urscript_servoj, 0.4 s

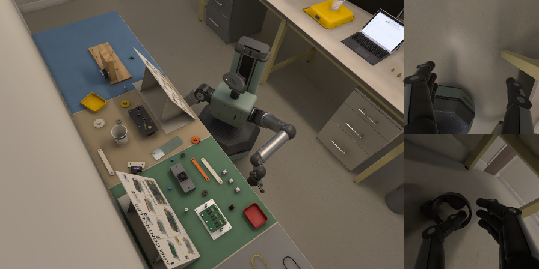R joints 12 39 -23 44 58 -53 104, 389 -816 69, -8 -97 -25, -70 -12 70, 18, tips 0 -18 144, 23 18 146, 0 17 146, -23 19 146. L joints 144 35 -144 85 -79 43 -96, 558 364 467, 0 0 -100, 77 -63 0, 126, tips 0 76 145, 23 -74 147, 0 -74 147, -23 -74 147. Torso joints 37. Base. Camera 1374 266 2160, -51 -18 -84, -45 89 8
servoj([0.2163, 0.6788, -0.4047, 0.7613, 1.0135, -0.9252, 1.8076]) # right
rq_move(219) # right
set_thumb([0.000, -0.018, 0.144]) # right
set_index([0.023, 0.018, 0.146]) # right
set_middle([0.000, 0.017, 0.146]) # right
set_ring([-0.023, 0.019, 0.146]) # right
servoj([2.5155, 0.6100, -2.5153, 1.4760, -1.3740, 0.7490, -1.6787]) # left
rq_move(0) # left
set_thumb([0.000, 0.076, 0.145]) # left
set_index([0.023, -0.074, 0.147]) # left
set_middle([0.000, -0.074, 0.147]) # left
set_ring([-0.023, -0.074, 0.147]) # left
set_torso([0.037])
set_base([0.000, 0.000, 0.0000])

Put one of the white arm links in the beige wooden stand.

servoj([0.2252, 0.6769, -0.3925, 0.7332, 0.9818, -0.9030, 1.8294]) # right
rq_move(211) # right
set_thumb([0.000, -0.021, 0.144]) # right
set_index([0.023, 0.018, 0.147]) # right
set_middle([0.000, 0.019, 0.146]) # right
set_base([0.000, 0.000, 0.0004])
